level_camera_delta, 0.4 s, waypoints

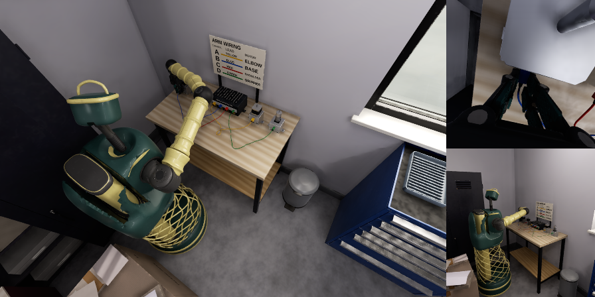R -444 1139 1343, 0 100 0, 84 0 -55, 17. Base. Camera 1201, -7 83 55, 100 8 0

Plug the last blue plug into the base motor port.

R509501512500499500483 B500500500
